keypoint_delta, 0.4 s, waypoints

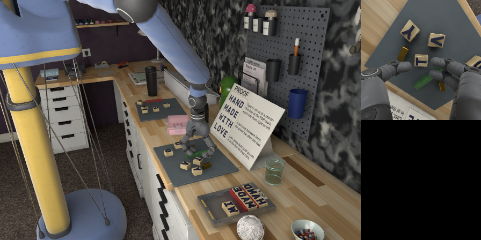R 55 667 1089, 0 100 0, -86 0 51, 41, tips 0 -33 159, 15 30 161, -15 31 160. Base. Camera 1460, -2 41 91, 100 4 0

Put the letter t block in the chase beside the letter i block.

R498507500497500502504499497i500500500m500500500 B500500500
